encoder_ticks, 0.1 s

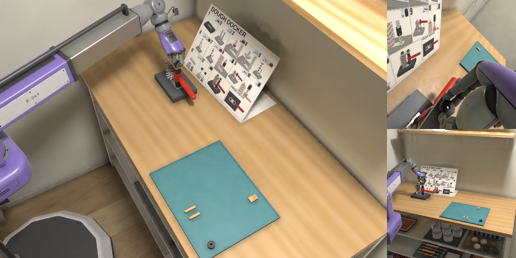R joints -2 93 275 -37 -97 96, 809 -80 161, 1 0 -100, -11 -99 0, 18, tips 15 30 122, 24 62 123, 6 63 123, -8 28 64, -17 31 56. Torso joints 708. Base. Camera 29 -940 1172, 45 44 -78, 70 -71 0
2021,3102,275,1632,945,3138,18,15,30,122,24,62,123,6,63,123,-8,28,64,-17,31,56,708,0,0,2048

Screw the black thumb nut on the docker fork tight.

2027,3099,316,1663,811,3319,3,17,41,118,23,57,122,6,57,121,-8,28,64,-17,31,58,708,0,0,2048
